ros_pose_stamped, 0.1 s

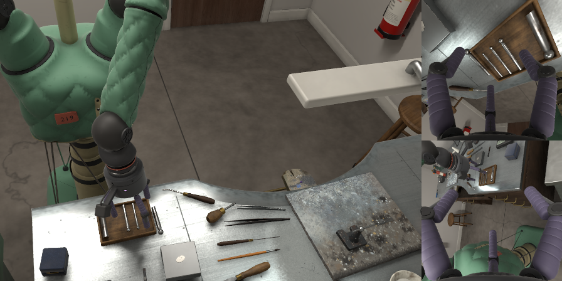R 390 -228 230, 65 58 -49, 50 -81 -29, 102. L 600 85 54, 17 14 -98, -19 -97 -17, 87. Camera 1108 7 873, -61 29 -74, 31 95 11
right_pose: {position: {x: 0.3898, y: -0.2277, z: 0.2299}, orientation: {x: -0.846, y: -0.165, z: -0.436, w: 0.258}}
right_gripper: {position: 0.1019}
left_pose: {position: {x: 0.6000, y: 0.0849, z: 0.0543}, orientation: {x: -0.989, y: 0.103, z: -0.079, w: 0.077}}
left_gripper: {position: 0.0873}

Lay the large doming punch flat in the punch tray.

right_pose: {position: {x: 0.3897, y: -0.2276, z: 0.2300}, orientation: {x: -0.846, y: -0.166, z: -0.437, w: 0.257}}
right_gripper: {position: 0.1020}
left_pose: {position: {x: 0.6020, y: 0.0946, z: 0.0555}, orientation: {x: -0.995, y: 0.069, z: -0.054, w: 0.038}}
left_gripper: {position: 0.1020}
